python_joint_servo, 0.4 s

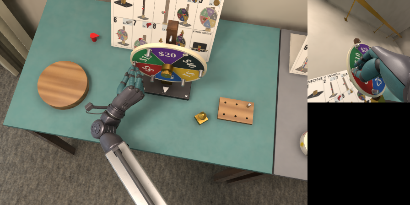R joints -29 73 265 62 82 -17, 849 223 222, 96 -28 -2, -19 -68 71, 4, tips 15 37 122, 24 56 121, 6 57 123, -8 29 64, -17 31 57. Torso joints 703. Base. Camera 422 194 1131, 32 -3 -95, -11 -99 0
arm.servo_j([-0.503, 1.276, 0.265, 1.076, 1.433, -0.289])
arm.gripper.move(0.004)
arm.move_thumb(0.015, 0.037, 0.122)
arm.move_index(0.024, 0.056, 0.121)
arm.move_middle(0.006, 0.057, 0.123)
arm.move_ring(-0.008, 0.029, 0.064)
arm.move_little(-0.017, 0.031, 0.057)
torso.move(0.703)
base.move(0.000, 0.000, 0.000)

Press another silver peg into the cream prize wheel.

arm.servo_j([-0.498, 1.277, 0.268, 1.075, 1.429, -0.288])
arm.gripper.move(0.000)
arm.move_thumb(0.015, 0.046, 0.119)
arm.move_index(0.023, 0.053, 0.121)
arm.move_middle(0.006, 0.053, 0.121)
arm.move_ring(-0.009, 0.029, 0.063)
arm.move_little(-0.017, 0.031, 0.058)
